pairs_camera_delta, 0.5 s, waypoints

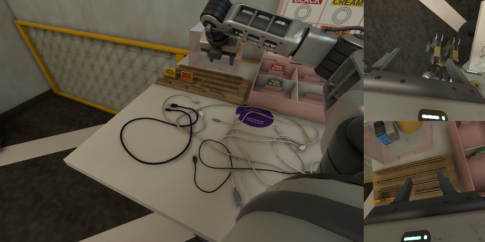R 140 -217 612, 28 19 94, 90 29 -32, 61. L -377 62 -141, 0 74 67, 77 -43 48, 110. Base. Head -40 42. Camera 364, 0 -74 -67

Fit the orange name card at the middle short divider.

R: position x=-121 y=-4 z=+21 rotation rx=+0.2 ry=+0.0 rz=+0.0 | L: position x=+0 y=+0 z=+0 rotation rx=+0.0 ry=+0.1 rz=+0.0 | base forward=+0 left=+0 turn_left=+0.0
